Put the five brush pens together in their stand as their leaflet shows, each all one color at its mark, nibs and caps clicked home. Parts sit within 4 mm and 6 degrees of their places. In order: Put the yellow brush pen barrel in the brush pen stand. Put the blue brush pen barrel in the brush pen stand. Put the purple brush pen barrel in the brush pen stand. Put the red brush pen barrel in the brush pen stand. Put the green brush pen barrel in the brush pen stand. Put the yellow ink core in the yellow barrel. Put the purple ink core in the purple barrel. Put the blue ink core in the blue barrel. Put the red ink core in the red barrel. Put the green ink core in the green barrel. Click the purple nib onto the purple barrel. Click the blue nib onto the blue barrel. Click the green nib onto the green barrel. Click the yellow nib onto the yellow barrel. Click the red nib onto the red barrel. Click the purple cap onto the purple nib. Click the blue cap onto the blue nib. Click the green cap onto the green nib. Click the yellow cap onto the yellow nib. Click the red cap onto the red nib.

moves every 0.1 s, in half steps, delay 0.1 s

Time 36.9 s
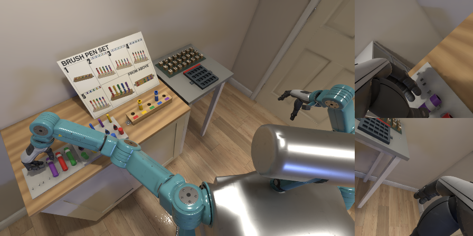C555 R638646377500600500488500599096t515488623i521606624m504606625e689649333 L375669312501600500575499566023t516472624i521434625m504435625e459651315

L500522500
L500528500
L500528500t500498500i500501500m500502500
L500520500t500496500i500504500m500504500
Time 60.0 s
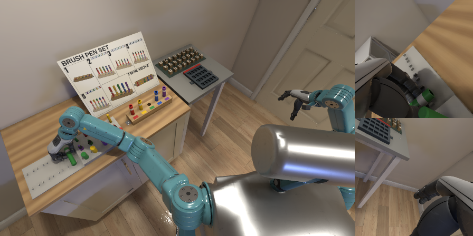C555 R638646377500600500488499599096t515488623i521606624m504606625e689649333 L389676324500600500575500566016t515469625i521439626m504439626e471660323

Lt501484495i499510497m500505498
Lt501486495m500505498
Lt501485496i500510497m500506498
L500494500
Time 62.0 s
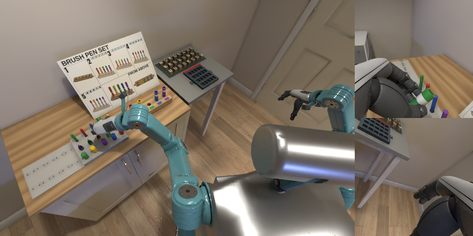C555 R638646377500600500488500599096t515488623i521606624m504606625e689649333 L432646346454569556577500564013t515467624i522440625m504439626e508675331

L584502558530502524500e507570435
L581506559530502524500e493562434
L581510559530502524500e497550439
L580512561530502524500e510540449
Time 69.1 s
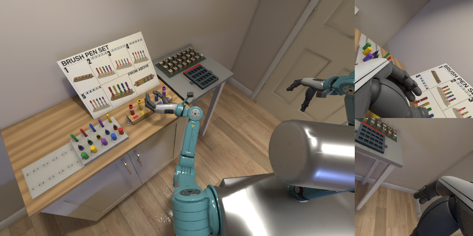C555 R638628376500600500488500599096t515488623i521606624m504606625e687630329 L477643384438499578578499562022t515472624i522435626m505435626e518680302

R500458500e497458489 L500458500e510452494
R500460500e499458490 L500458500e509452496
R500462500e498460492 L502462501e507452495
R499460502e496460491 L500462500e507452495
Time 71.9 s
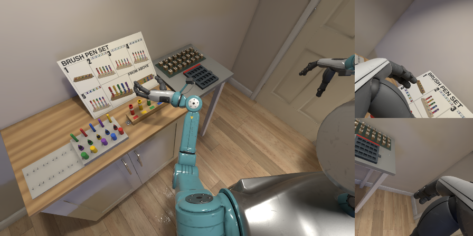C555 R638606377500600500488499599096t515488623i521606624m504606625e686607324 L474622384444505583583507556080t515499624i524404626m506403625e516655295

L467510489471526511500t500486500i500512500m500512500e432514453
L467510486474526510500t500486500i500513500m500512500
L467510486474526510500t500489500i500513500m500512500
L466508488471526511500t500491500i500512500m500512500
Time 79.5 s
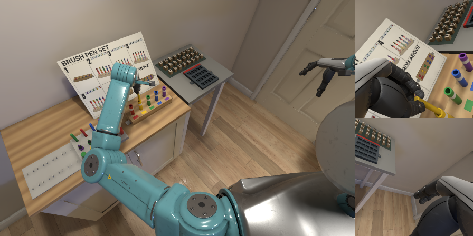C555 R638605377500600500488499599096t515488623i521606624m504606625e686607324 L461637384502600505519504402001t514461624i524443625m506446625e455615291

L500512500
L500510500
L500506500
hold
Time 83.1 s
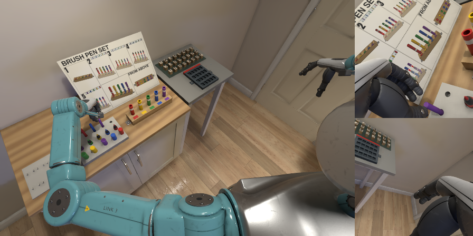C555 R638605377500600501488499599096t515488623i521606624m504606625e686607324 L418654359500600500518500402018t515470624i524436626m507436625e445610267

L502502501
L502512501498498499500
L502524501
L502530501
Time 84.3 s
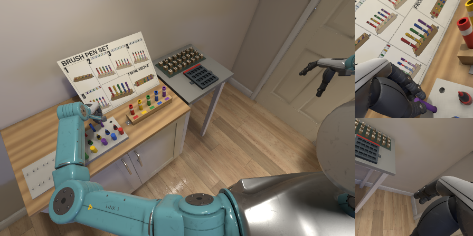C555 R638605377500600501488499599096t515488623i521606624m504606625e686607324 L418661359500600499519499402003t515463625i525446627m507444626e446613268

Lt501491497i498504498m499503498
L500498500t501492498i500500499
L500486500i500498499m500502499
L502468501
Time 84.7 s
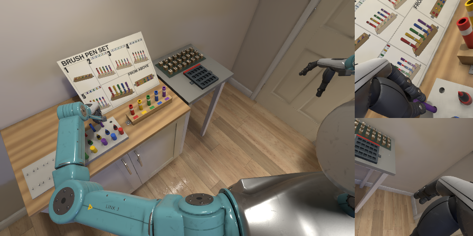C555 R638605377500600500488499599096t515488623i521606624m504606625e686607324 L418661359500600499519499402001t514463625i523449626m506445625e446613268

L509448505t501494498i500500498
L518434512503500499500
L542432528t500496499i499503499
L562440544
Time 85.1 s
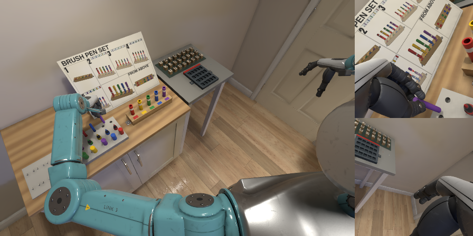C555 R638605377500600501488499599096t515488623i521606624m504606625e686607324 L421649361500600500519500402002t515461624i524446625m506444625e445610268

L572448552
L575448554502500501500t500494498i499503499
L576450552m500504499
L578456553503500499500i499504499
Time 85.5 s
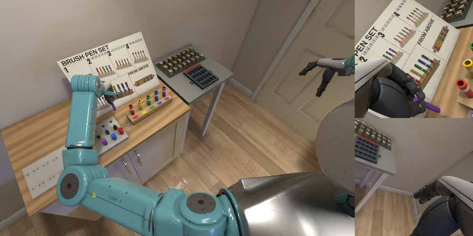C555 R638605377500600500488500599096t515488623i521606624m504606625e686607324 L437638372500600501519501402001t515461624i524446625m506444625e447611277

L581470557503500499500t500494498
L582482557
L584490558502500501500
L586494559
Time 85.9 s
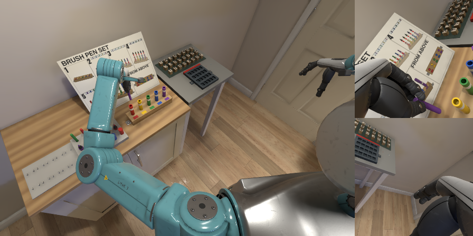C555 R638605377500600500488499599096t515488623i521606624m504606625e686607324 L454632384500600502519502402001t515462624i524446626m506444625e453612291

L586496559503500499500e542498560
L586496559504500500500
L586496559
L586496559
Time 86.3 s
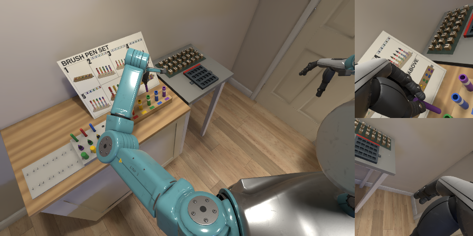C555 R638605377500600500488499599096t515488623i521606624m504606625e686607324 L472631397500600504520504402001t515462624i524446626m506444625e463612304

L586496559502500501500
L580496554
L549498534
L518498512503500499500
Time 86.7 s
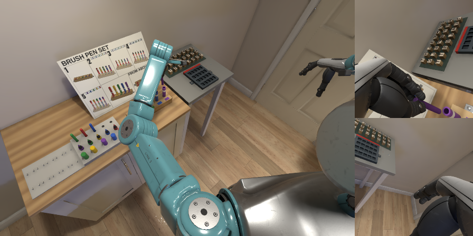C555 R638605377500600500488499599096t515488623i521606624m504606625e686607324 L490630408499600504520504402001t515462624i524447626m506444625e476610316

hold
hold
hold
hold
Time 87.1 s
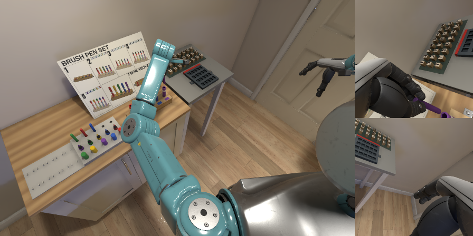C555 R638605377500600501488499599096t515488623i521606624m504606625e686607324 L490630409500600505520505402001t515462624i524447626m506444625e478610317

L500504500499500502500
L500508500
L502510501498500503500
L500512500498500503500
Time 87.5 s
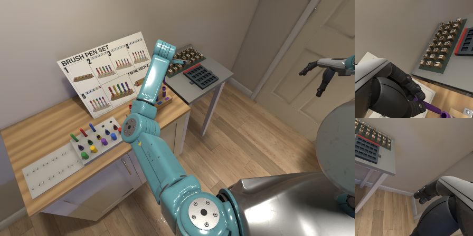C555 R638605377500600500488499599096t515488623i521606624m504606625e686607324 L490631409499600505520505402001t515462624i524447626m506444625e478610317

L500512500498500503500
L500512500498500503500
L502512501498500503500
L502512501498500503500
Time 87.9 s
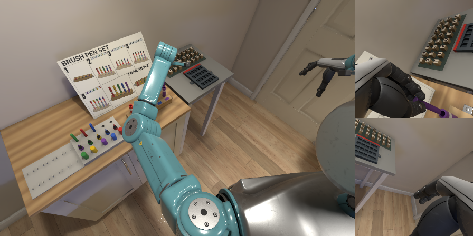C555 R638605377500600500488499599096t515488623i521606624m504606625e686607324 L490634409496600503520504402001t515462624i524447626m506444625e479610317

L502512501
L500512500
L500512500
L500512500
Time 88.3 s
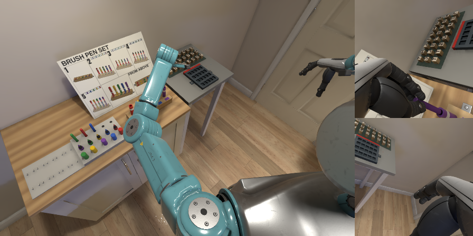C555 R638605377500600500488499599096t515488623i521606624m504606625e686607324 L491636409495600503519504402001t515462624i524447626m506444625e479611317

L500512500
L500510500
L500510500
hold
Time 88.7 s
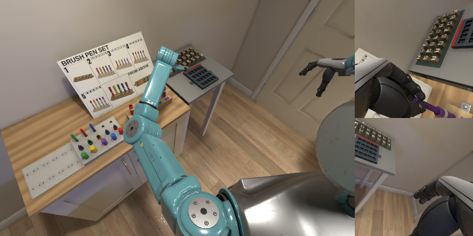C555 R638605377500600500488499599096t515488623i521606624m504606625e686607324 L491638409495600503520504402001t515462624i524447626m506444625e479613317

Lt499494498i499502499m500505498
hold
hold
L500520500
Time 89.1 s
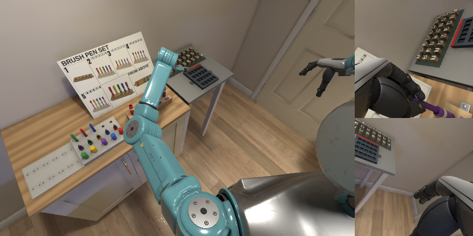C555 R638605377500600500488499599096t515488623i521606624m504606625e686607324 L491639409495600503520504402001t515462624i524446625m507445625e479613317

L500540500
L500548500
L500544500
L500536500
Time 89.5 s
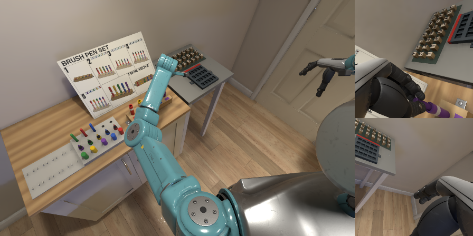C555 R638605377500600500488499599096t515488623i521606624m504606625e686607324 L491647409495600503519504402001t515462624i524446625m507445625e479616316

L500526500t499495498i500502499m499503498
L500512500t500498500i500501500m500501500
L500504500t500501500i500499500m500499500
Lt500501500i500498500m501499500
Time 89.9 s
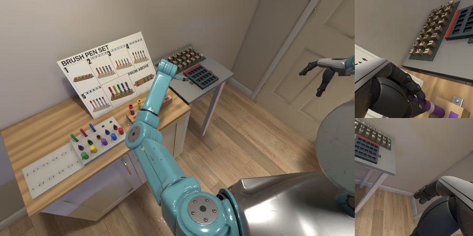C555 R638605377500600500488499599096t515488623i521606624m504606625e686607324 L491651409495600503519504402002t515462624i524446626m506444626e480619315

Lt500502500i500498500m500498500
Lt500503500i500497500m500497500
Lt500506500i500493500m500494500
Lt500506500i500493500m500494500
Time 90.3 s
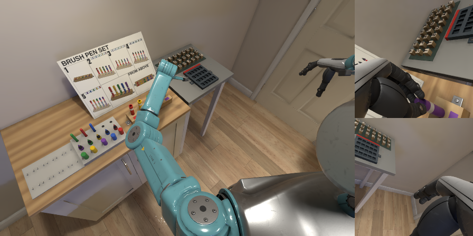C555 R638605377500600500488499599096t515488623i521606624m504606625e686607324 L491652409495600503520504402007t515465624i524444625m507442626e480619315

Lt500504500
hold
hold
hold
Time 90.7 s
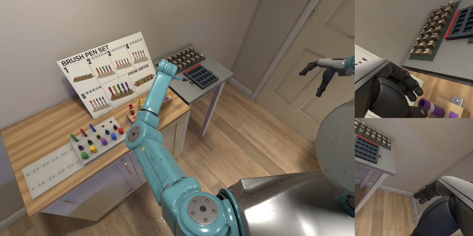C555 R638605377500600500488499599096t515488623i521606624m504606625e686607324 L491651409495600503520504402018t515470624i524437625m507436626e480619315

hold
L472486480
L443472459e444492464
L423478445
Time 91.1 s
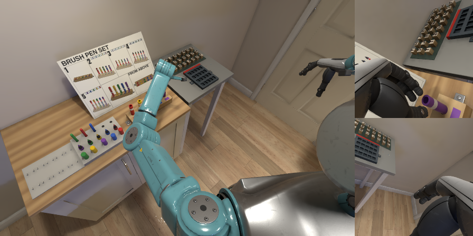C555 R638606377500600500488500599096t515488623i521606624m504606625e686607324 L487649407495600503520504402019t515470624i524437626m507436626e478619314

L416492442498500499500
L414500441
L414500441499500497500
L413500438
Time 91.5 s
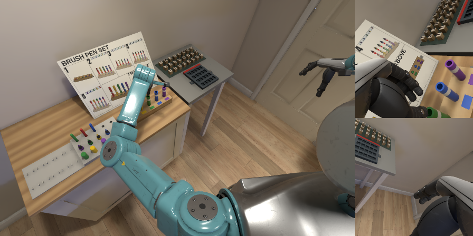C555 R638605377500600500488500599096t515488623i521606624m504606625e686607324 L469648394495600503520503402019t515470624i524437626m507436626e464618302

L413500438497500498500
L415500439497500498500
L414500441
L412502440499500497500
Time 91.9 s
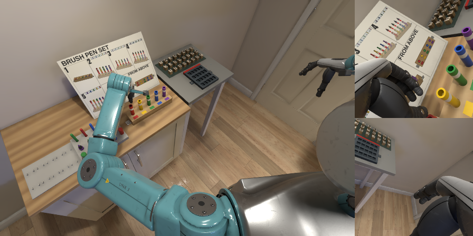C555 R638605377500600500488499599096t515488623i521606624m504606625e686607324 L451648381496600501519502402019t515470624i524437626m507436626e454616288

L412506440
L415512439
L417516440498500499500
L414516441
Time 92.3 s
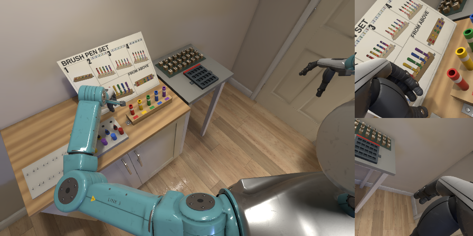C555 R638605377500600500488499599096t515488623i521606624m504606625e686607324 L435649369498600501519502402019t515470624i524437626m507436626e447612274

L414518441499500497500e484472459
L415518439e486472463
L421516444498500499500e492480473
L451510466
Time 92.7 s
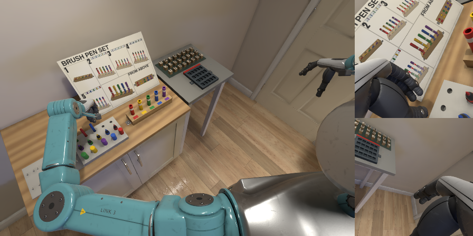C555 R638605377500600500488499599096t515488623i521606624m504606625e686607324 L417653356499600501519501402019t515470624i524437626m507436626e443606264

hold
L498500499
hold
L500502500
L501512498
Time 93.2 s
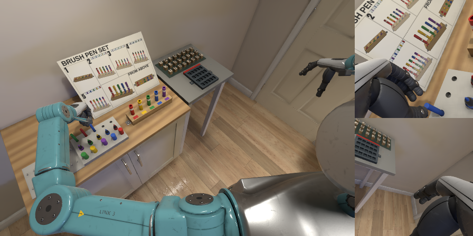C555 R638605377500600500488499599096t515488623i521606624m504606625e686607324 L410654352499600500519500402019t515470624i524437626m507436626e443605263

L501524498499500497500
L501530498
L502532501t500497500i500503500m500504500
L500524500t500495500i500505500m500506500
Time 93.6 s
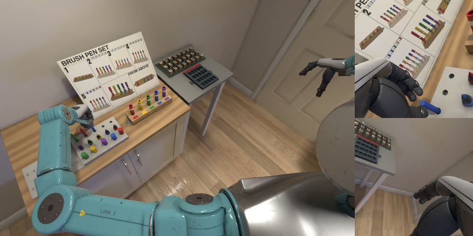C555 R638605377500600501488499599096t515488623i521606624m504606625e686607324 L410658352500600500519500402019t515470624i524437626m507436626e443607263

L500512500t500495500i500506500m500506500
L500504500t500495500i500506500m500506500
Lt500495500i500506500m500506500
Lt500495500i500506500m500506500
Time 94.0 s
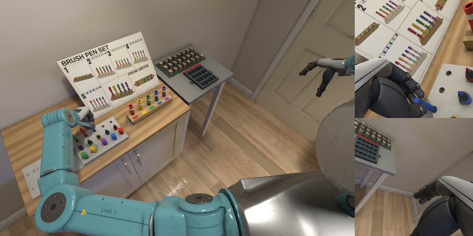C555 R638605377500600500488499599096t515488623i521606624m504606625e686607324 L410661352500600500519500402007t515465624i524443626m507443626e444608264

Lt500498499i499502499m500502499
Lt501494497i499502498m499502497
Lt501491496i499502498m499503497
L500498500t501492497
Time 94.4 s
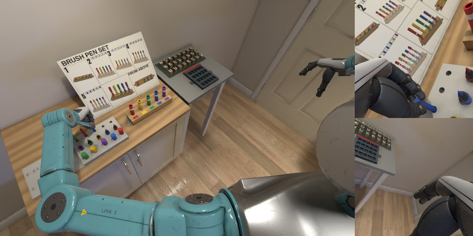C555 R638605377500600500488499599096t515488623i521606624m504606625e686607324 L410661352500600500519500402003t515464624i524446625m507445626e444608264

L500484500t501495499i499504499m500503499
L502466501t500497500m500502500
L513446510t500496499
L531432522
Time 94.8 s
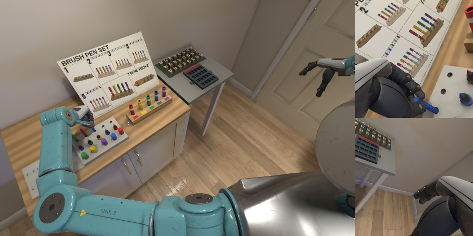C555 R638605377500600500488499599096t515488623i521606624m504606625e686607324 L411658352500600500519500402002t515463624i524445625m506446625e443607263

L556436538i499503499
L575448551502500501500
L584454558
L586456559503500499500t501494499i499504499m500502499
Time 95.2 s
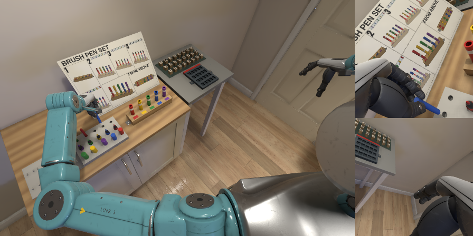C555 R638605377500600501488499599096t515488623i521606624m504606625e686607324 L419646358500600500519500402002t515462624i524445626m506446625e444606267

L585456561t501493498
L585456561i499505498
L588466560502500501500t500496498i499504498
L591476562t500496499
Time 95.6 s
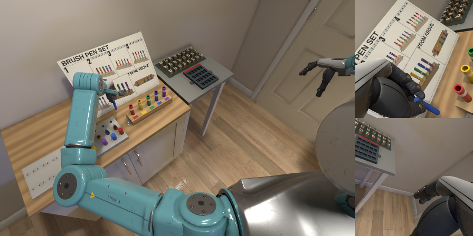C555 R638605377500600501488499599096t515488623i521606624m504606625e686607324 L439636372500600501519501402001t515462624i524445626m506446625e447609279

L593486563502500501500i499503499
L593492563504500500500m500501499
L592496565
L592496565
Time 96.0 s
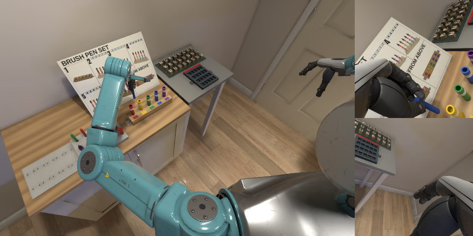C555 R638605377500600501488499599096t515488623i521606624m504606625e686607324 L457632384499600503519503402002t515463624i524445625m506446625e455612294

L592494565502500501500
L586496559e552490559
L555496537
L520498513
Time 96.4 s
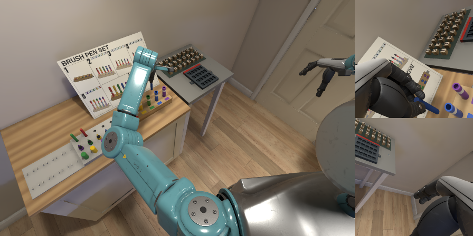C555 R638605377500600500488500599096t515488623i521606624m504606625e686607324 L478631399499600504520504402002t515462624i524445626m506446625e467611308

Lt501495498m500502499
Li499505498m500503499
hold
hold
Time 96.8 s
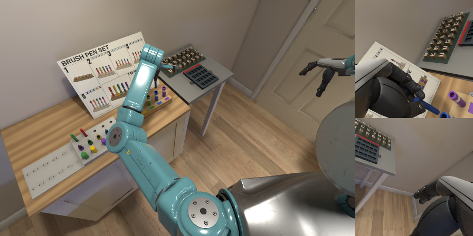C555 R638605377500600501488499599096t515488623i521606624m504606625e686607324 L481631401499600505519505402002t515462624i524445625m506446625e468611310

L499502497t501495499i499503499m500501500
L499508497
L498512499
L500512500501500498500m500502499
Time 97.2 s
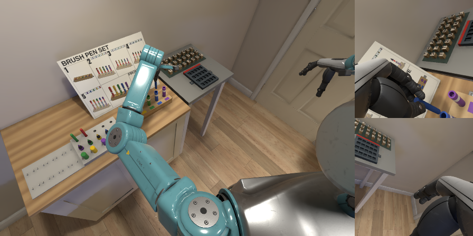C555 R638605377500600500488499599096t515488623i521606624m504606625e686607324 L481631401499600505519505402002t515462624i524445625m506446625e468611309

L501512498499500497500
L501512498
L499512497
L501512498
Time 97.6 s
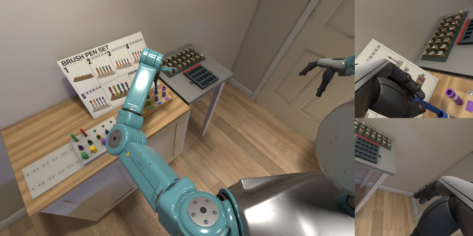C555 R638605377500600500488499599096t515488623i521606624m504606625e686607324 L481634401500600504520504402002t515462624i524445625m506446625e468612309

L500510500
L500510500
L500512500
L500512500
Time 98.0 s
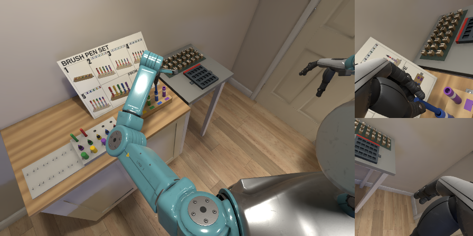C555 R638605377500600500488499599096t515488623i521606624m504606625e686607324 L481636400500600504519504402002t515462624i524445625m506446625e468614308

L500512500
L500510500
L500506500
hold
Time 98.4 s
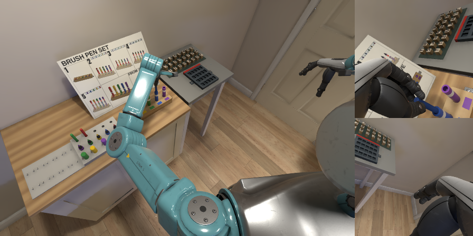C555 R638605377500600500488499599096t515488623i521606624m504606625e686607324 L481639400500600504520504402002t515462624i524445625m506446625e468615308

hold
L500518500
L500538500
L500548500
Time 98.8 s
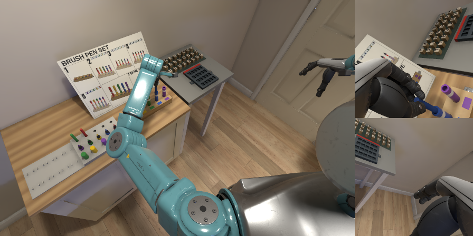C555 R638605377500600501488499599096t515488623i521606624m504606625e686607324 L481640400500600504519504402002t515462624i524445625m506446625e468615307

L500546500
L500538500
L500526500t501496499i499503499m500501500
Lt500499500i500501500
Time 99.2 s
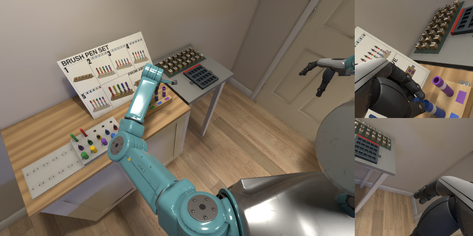C555 R638605377500600500488499599096t515488623i521606624m504606625e686607324 L481649400500600504519504402002t515462624i524445625m506446625e468619306

L500504500t500501500i500499500m500499500
Lt500501500i500499500
Lt500502500i500498500m500498500
Lt500503500i500497500m500497500
